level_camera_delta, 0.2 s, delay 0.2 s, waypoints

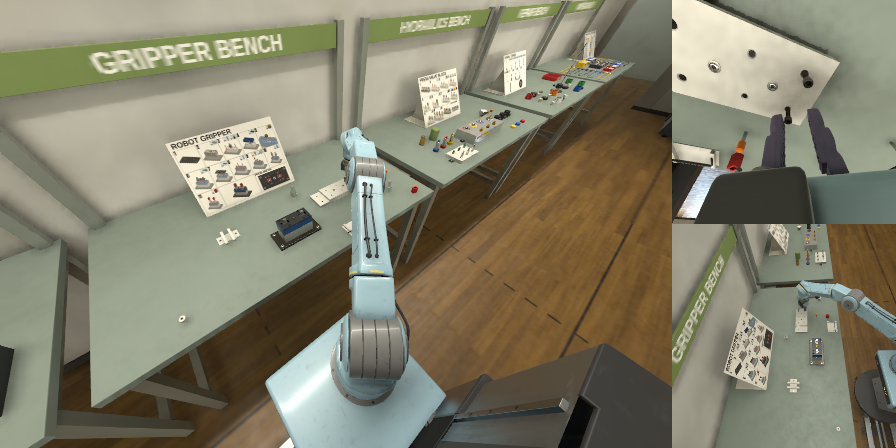R 65 612 841, 0 100 0, 34 0 94, 24. Base. Camera 665, 0 73 68, 100 0 0

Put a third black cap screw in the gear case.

R500500500500501500476 B500500500
